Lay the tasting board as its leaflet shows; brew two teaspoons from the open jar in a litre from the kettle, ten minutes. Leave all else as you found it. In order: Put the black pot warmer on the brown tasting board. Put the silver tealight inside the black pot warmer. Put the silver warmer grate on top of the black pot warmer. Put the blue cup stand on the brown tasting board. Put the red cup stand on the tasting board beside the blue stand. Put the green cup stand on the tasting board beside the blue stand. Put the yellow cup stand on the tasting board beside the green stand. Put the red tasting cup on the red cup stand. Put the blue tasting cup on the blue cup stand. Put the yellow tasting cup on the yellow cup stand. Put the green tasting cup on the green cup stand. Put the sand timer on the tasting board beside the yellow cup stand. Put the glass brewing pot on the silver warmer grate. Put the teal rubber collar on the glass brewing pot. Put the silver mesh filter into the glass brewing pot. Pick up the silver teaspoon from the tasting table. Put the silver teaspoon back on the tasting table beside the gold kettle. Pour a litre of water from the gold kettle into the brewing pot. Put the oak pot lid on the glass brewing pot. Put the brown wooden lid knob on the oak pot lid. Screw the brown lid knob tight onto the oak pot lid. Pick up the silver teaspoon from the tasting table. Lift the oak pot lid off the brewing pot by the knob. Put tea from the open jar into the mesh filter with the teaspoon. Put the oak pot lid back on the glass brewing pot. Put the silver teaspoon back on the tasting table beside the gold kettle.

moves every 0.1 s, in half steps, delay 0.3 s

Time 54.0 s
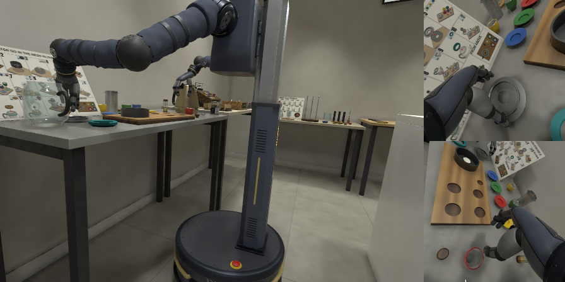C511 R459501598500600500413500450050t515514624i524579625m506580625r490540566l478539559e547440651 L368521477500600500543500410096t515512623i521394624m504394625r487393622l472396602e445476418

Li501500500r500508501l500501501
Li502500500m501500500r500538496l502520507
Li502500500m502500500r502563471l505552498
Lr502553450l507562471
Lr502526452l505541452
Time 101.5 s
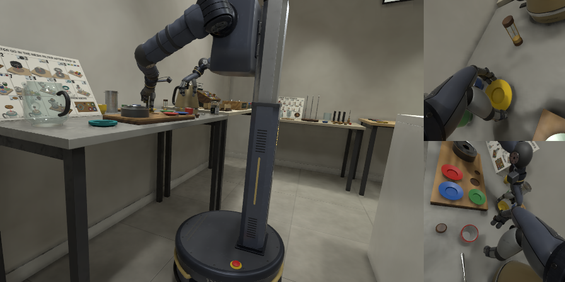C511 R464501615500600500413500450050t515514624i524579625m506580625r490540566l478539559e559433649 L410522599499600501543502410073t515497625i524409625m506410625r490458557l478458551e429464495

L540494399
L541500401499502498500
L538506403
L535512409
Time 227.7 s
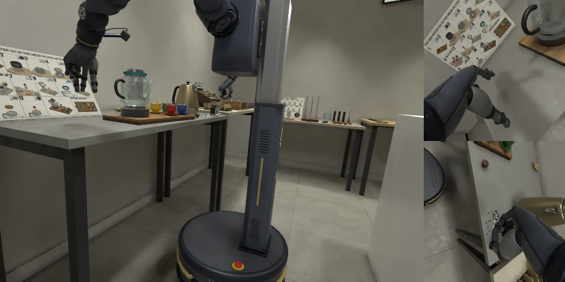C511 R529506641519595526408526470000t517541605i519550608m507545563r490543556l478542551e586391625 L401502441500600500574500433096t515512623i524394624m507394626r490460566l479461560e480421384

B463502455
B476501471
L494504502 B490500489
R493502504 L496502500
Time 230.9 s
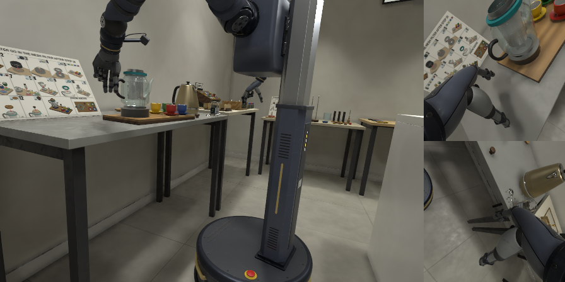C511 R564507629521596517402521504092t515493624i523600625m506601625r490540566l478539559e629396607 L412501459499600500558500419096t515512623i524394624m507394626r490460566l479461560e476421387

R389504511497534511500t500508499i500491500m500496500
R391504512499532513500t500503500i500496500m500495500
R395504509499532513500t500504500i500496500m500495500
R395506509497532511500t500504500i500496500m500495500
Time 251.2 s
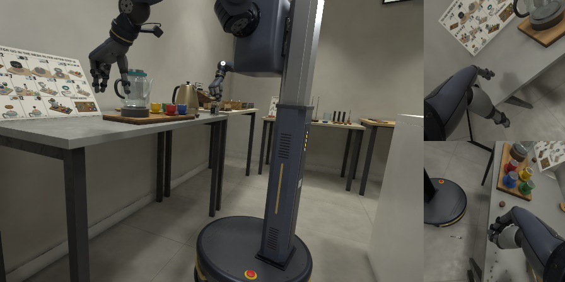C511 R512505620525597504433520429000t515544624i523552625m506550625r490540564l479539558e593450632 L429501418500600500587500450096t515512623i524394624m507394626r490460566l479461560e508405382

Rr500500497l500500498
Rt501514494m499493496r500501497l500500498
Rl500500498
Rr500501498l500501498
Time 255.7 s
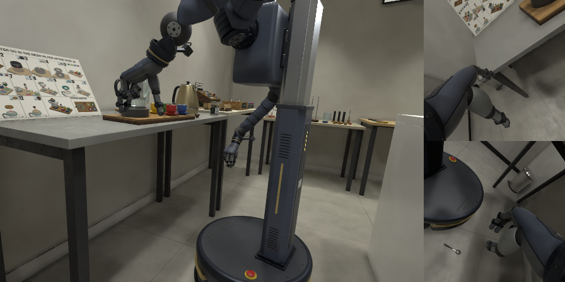C511 R538607594500600500442500418025t515526625i524567625m506567625r490540566l479539559e598497613 L453516406500600500594500466096t515512623i524394624m507394626r490460566l479461560e533415386

R500538500e501538502 L500538500e501540502
R500542500e500542500 L500542500e500542500
R500544500e500542500 L500544500e500542500
R500542500e500542500 L500542500e500542500
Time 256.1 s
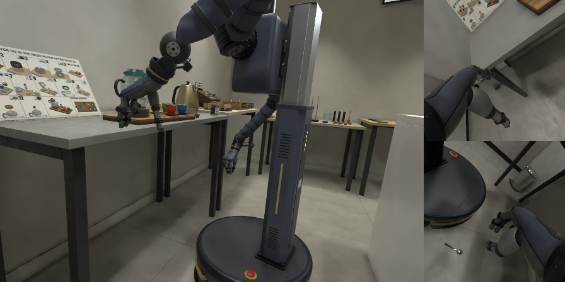C511 R538616594500600500442500418025t515526625i524567625m506567625r490540566l479539559e598506613 L453526406500600500594500466096t515512623i524394624m507394626r490460566l479461560e533424386

R500538500e503540501 L500538500e501540502
R500540500e503540501 L500540500e501540502
R500544500e500542500 L500542500e500544500
R500542500e500540500 L500542500e502542499
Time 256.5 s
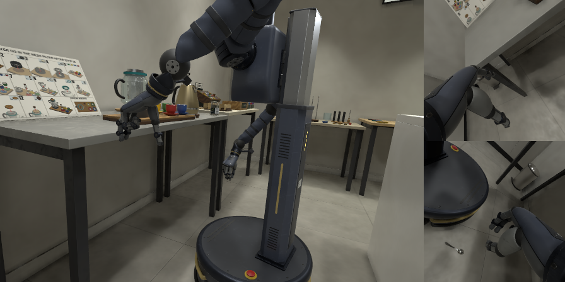C511 R538625594500600500442500418025t515526625i524567625m506567625r490540566l479539559e598516613 L453535406500600500594500466096t515512623i524394624m507394626r490460566l479461560e533433386

R500538500e501538502 L500538500e500540500
R500540500e500540500 L500542500e500540500
R500542500e500542500 L500542500e500540500
R500544500e499544498 L500542500e500542500
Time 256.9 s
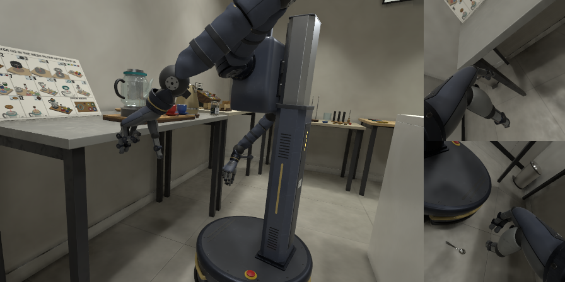C511 R538635594500600500442500418025t515526625i524567625m506567625r490540566l479539559e598525613 L453544406500600500594500466096t515512623i524394624m507394626r490460566l479461560e533443386

R500542500e500542500 L500540500e500540500
R500540500e501540502 L500540500e500540500
R500542500e500542500 L500542500e500542500
R500540500e502542499 L500542500e500542500
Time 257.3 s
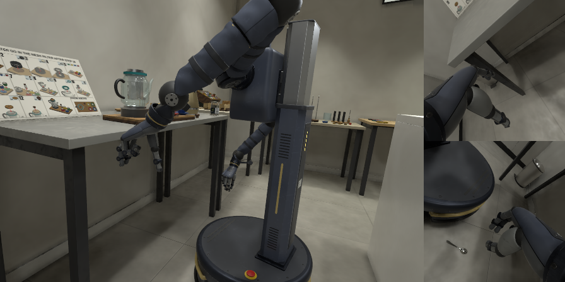C511 R538643594500600500442500418025t515526625i524567625m506567625r490540566l479539559e598532613 L453553406500600500594500466096t515512623i524394624m507394626r490460566l479461560e533450385

R500538500e503540501 L500540500e503540501
R500542500e501540502 L500540500e500542500
R500544500e500542500 L500542500e500542500
R500544500e499544498 L500544500e499542498
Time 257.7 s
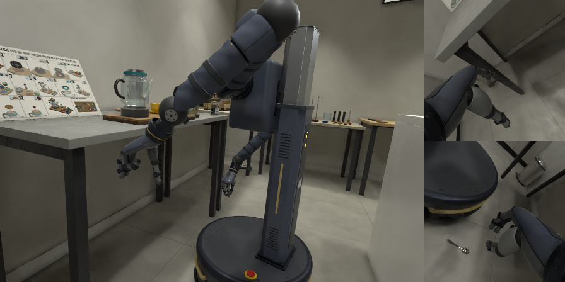C511 R538653594500600500442500418025t515526625i524567625m506567625r490540566l479539559e598544613 L453563406500600500594500466096t515512623i524394624m507394626r490460566l479461560e533461386

R500540500e500540500 L500542500e500540500
R500540500e501540502 L500540500e500540500
R500540500e501540502 L500540500e503542501
R500544500e500542500 L500542500e500542500
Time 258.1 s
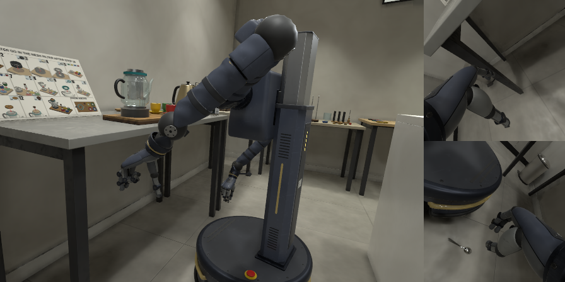C511 R538663594500600500442500418025t515526625i524567625m506567625r490540566l479539559e598553612 L453572406500600500594500466096t515512623i524394624m507394626r490460566l479461560e532470385

R500542500e500542500 L500542500e500542500
R500542500e502542499 L500542500e500542500
R500540500e502540499 L500540500e500542500
R500540500e500538500 L500540500e500540500
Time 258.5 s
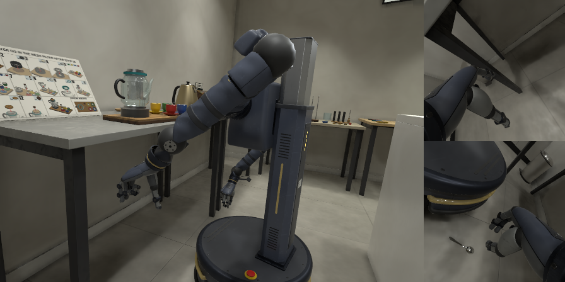C511 R538672594500600500442500418025t515526625i524567625m506567625r490540566l479539559e598562613 L453582406500600500594500466096t515512623i524394624m507394626r490460566l479461560e533480386

R500540500e500538500 L500540500e500540500
R500540500e501538502 L500538500e500538500
R500540500e501540502 L500540500e500540500
R500538500e503540501 L500538500e503542501
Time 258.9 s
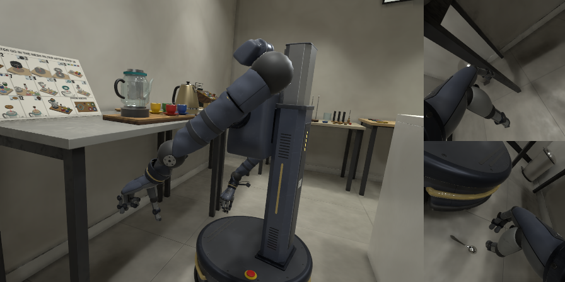C511 R538681594500600500442500418025t515526625i524567625m506567625r490540566l479539559e598571613 L453591406500600500594500466096t515512623i524394624m507394626r490460566l479461560e533489385

R500534500e504536502 L500534500e507540503
R500528500e504530507 L500528500e509536504
R500520500e502522503 L500522500e504526502
R501514502e500514500 L500514500e500514500
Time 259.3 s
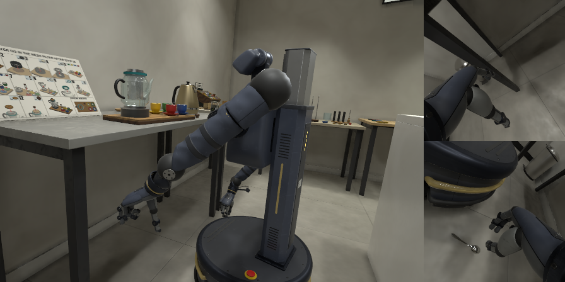C511 R538689594500600500442500418025t515526625i524567625m506567625r490540566l479539559e598580613 L453599406500600500594500466096t515512623i524394624m507394626r490460566l479461560e533498386

R500508500e499508498 L500508500e500506500
Re499504498 Le500504500
hold
hold
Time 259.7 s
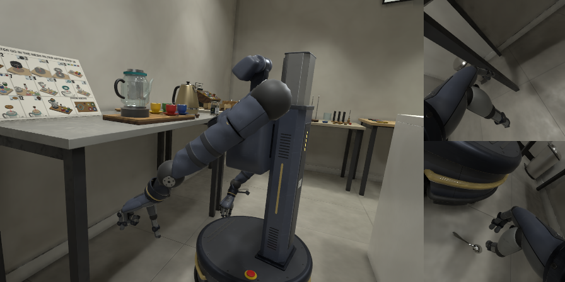C511 R538692594500600500442500418025t515526625i524567625m506567625r490540566l479539559e598583614 L453602406500600500594500466096t515512623i524394624m507394626r490460566l479461560e534502386

hold
R500506500 L500504500
R500516500e500516500 L500516500e500514500
R500530500e501530502 L502532499e501532502
R500544500e500542500 L500544500e497542499
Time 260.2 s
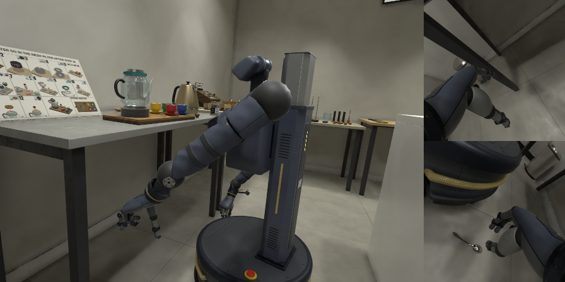C511 R538693594500600500442500418025t515526625i524567625m506567625r490540566l479539559e598584613 L453602406500600500594500466096t515512623i524394624m507394626r490460566l479461560e534502386

R501552502e497550495 L500552500e492544498
R500552500e497550495 L500552500e493544497
R500546500e499544498 L500544500e497542499
R500542500e500540500 L500540500e500540500
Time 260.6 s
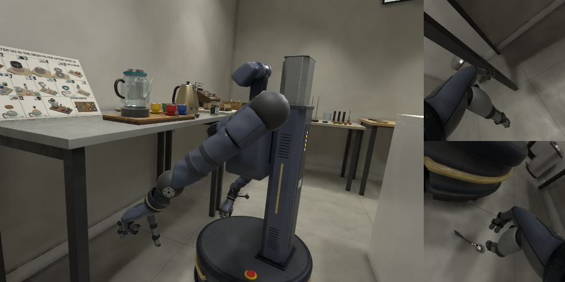C511 R538701594500600500442500418025t515526625i524567625m506567625r490540566l479539559e598590613 L453610406500600500594500466096t515512623i524394624m507394626r490460566l479461560e534508386

R500536500e502536503 L500536500e503540501
R500524500e507528507 L500526500e511536503
Re506512506 Le509518504
hold
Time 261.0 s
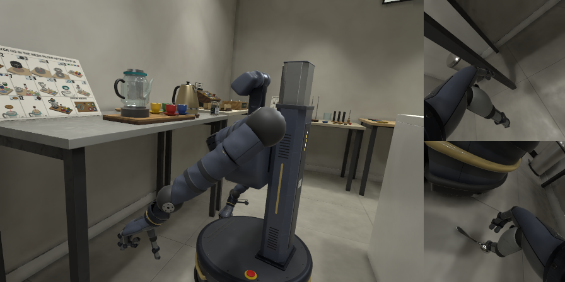C511 R538712594500600500442500418025t515526625i524567625m506567625r490540566l479539559e598602613 L453621406500600500594500466096t515512623i524394624m507394626r490460566l479461560e533519386

hold
hold
hold
R503504498497500502500
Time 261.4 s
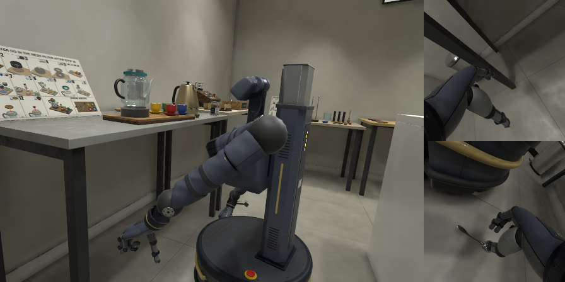C511 R538712594500600500442500418025t515526625i524567625m506567625r490540566l479539559e599603614 L453622406500600500594500466096t515512623i524394624m507394626r490460566l479461560e534522386

R509506499490502504500
R516510499482504505500
R518514498475504506500t500501500i500499500m500499500
R521516496472504508500
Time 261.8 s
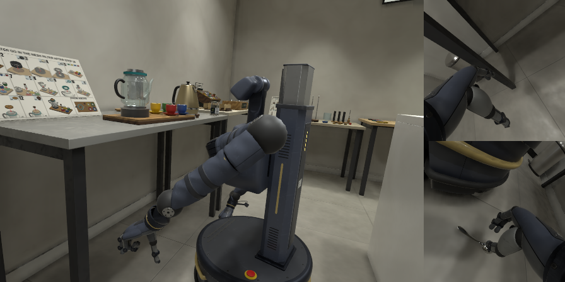C511 R539713594499600497442497419025t515526625i524567625m506567625r490540566l479539559e599604612 L453622406500600500594500466096t515512623i524394624m507394626r490460566l479461560e534522386

R524518497470506509500t500502500
R524518497470506509500t500501500
R522518498472504508500
R519516497476504508500
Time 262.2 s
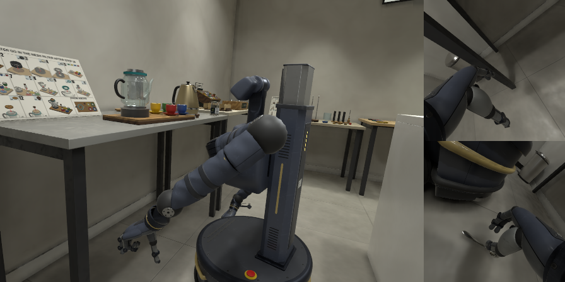C511 R543716593493597477440477424024t515527625i524566625m506566625r490540566l479539559e598611606 L453622406500600500594500466096t515512623i524394624m507394626r490460566l479461560e534522386

R516514499483504506500
R516512499483502503500i500499500m500499500
R511508498488502503500
R503502498494502502500e432514479
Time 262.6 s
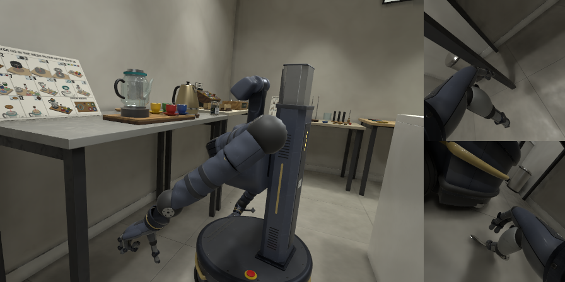C511 R547719592486591461439461431023t515528625i524566625m506566625r490540566l479539559e591617601 L453622406500600500594500466096t515512623i524394624m507394626r490460566l479461560e534522386

R502500499
hold
hold
hold
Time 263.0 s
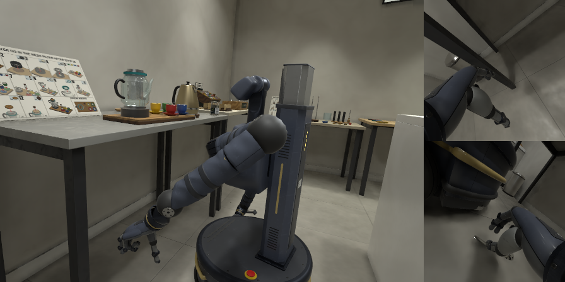C511 R548720591483587454439454435022t515528625i524565625m506565625r490540566l479539559e575622595 L453622406500600500594500466096t515512623i524394624m507394626r490460566l479461560e534522386

Re504500502
Re531498511 L500504500
Re555498520 L500510500e502512499
Re563500524 L500516500e503520501
R501498502e560502524 L500522500e501524502
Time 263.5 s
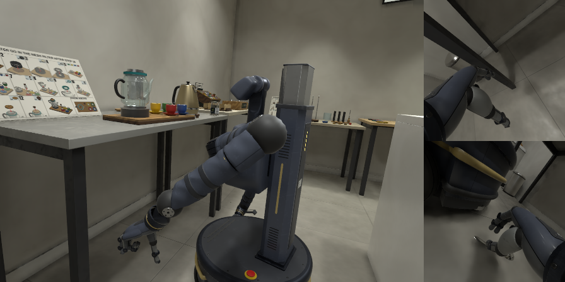C511 R549720591483587454439455435022t515528625i524565625m506565625r490540566l479539559e576622595 L453622406500600500594500466096t515512623i524394624m507394626r490460566l479461560e534522386

Re557504523 L500528500e500528500
Re552506522 L500532500e500532500
Re547508522 L500534500e500536500
Re543508520 L500536500e501538502
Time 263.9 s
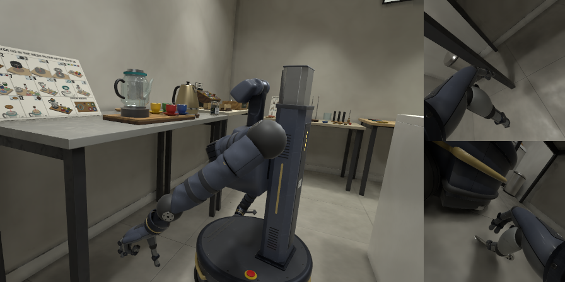C511 R549720591484588454439455435022t515528625i524565625m506565625r490540566l479539559e588622599 L453626406500600500594500466096t515512623i524394624m507394626r490460566l479461560e534525386

Re538510519 L500538500e500538500
Re532510517 L500536500e500536500
Re528510515 L500534500e500534500
Re523510514 L500530500e501532502
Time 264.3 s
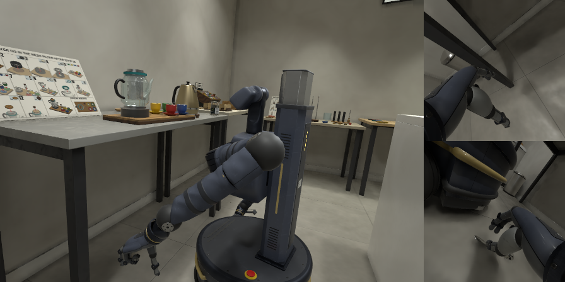C511 R549720591484588455439455435022t515528625i524565625m506565625r490540566l479539559e599624604 L453634406500600500594500466096t515512623i524394624m507394626r490460566l479461560e534533386

Re516508511 L500526500e500526500
R500502500e511506507 L500520500e500520500
Re508506505 L500516500e500514500
Le500508500
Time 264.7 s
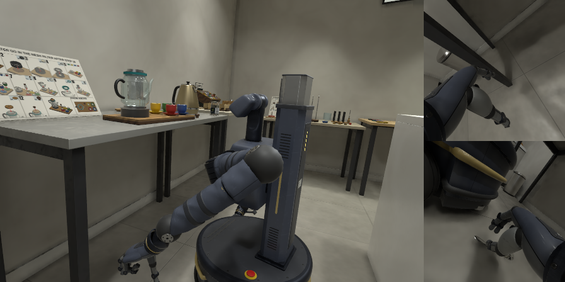C511 R549720591484588455439455435022t515528625i524565625m506565625r490540566l479539559e605625608 L453641406500600500594500466096t515512623i524394624m507394626r490460566l479461560e534541386

hold
hold
L500502500
hold
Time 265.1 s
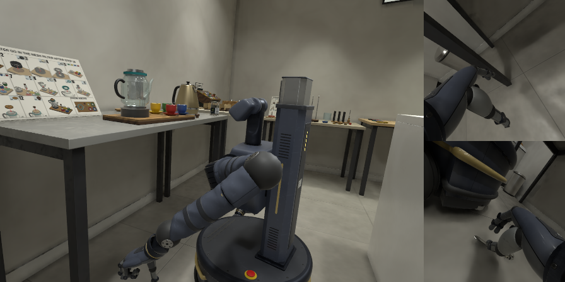C511 R549720591484588454439455435022t515528625i524565625m506565625r490540566l479539559e607626609 L453645406500600500594500466096t515512623i524394624m507394626r490460566l479461560e534544386

hold
R503506498496500500500t500501500
R505512497489502502500m500499500
R510522496483504503500t500506499i500498500m500497499r500500499
